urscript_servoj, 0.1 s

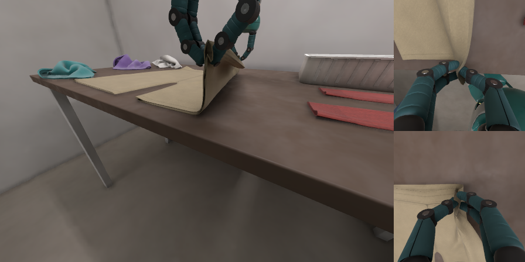R joints 103 66 -56 49 -99 89 -29, 685 -428 65, 16 -1 -99, -81 -58 -12, 0, tips 0 -9 145, 12 3 146, -12 5 147. L joints 125 20 -68 99 -84 96 -39, 356 -125 92, 0 0 -100, -82 -58 0, 0, tips 0 8 143, 12 -8 144, -12 -7 144. Torso joints 354. Base. Head -22 32. Camera 174 -34 97, 79 -32 -53, -38 -93 0
servoj([1.7961, 1.1447, -0.9792, 0.8603, -1.7282, 1.5612, -0.5024]) # right
rq_move(255) # right
set_thumb([0.000, -0.009, 0.145]) # right
set_index([0.012, 0.003, 0.146]) # right
set_middle([-0.012, 0.005, 0.147]) # right
servoj([2.1749, 0.3543, -1.1842, 1.7242, -1.4672, 1.6832, -0.6760]) # left
rq_move(255) # left
set_thumb([0.000, 0.008, 0.143]) # left
set_index([0.012, -0.008, 0.144]) # left
set_middle([-0.012, -0.007, 0.144]) # left
set_torso([0.354])
set_base([0.000, 0.000, 0.0000])
set_head([-0.3848, 0.5570])

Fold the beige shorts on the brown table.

servoj([1.8088, 1.1496, -0.9697, 0.8874, -1.7364, 1.5379, -0.4770]) # right
set_thumb([0.000, 0.014, 0.132]) # right
set_index([0.012, -0.014, 0.137]) # right
set_middle([-0.012, -0.014, 0.137]) # right
servoj([2.1887, 0.4141, -1.1518, 1.7179, -1.4315, 1.7188, -0.7282]) # left
set_thumb([0.000, -0.009, 0.134]) # left
set_index([0.012, 0.005, 0.139]) # left
set_middle([-0.012, 0.004, 0.139]) # left
set_base([0.000, 0.000, -0.0001])
set_head([-0.3827, 0.5568])
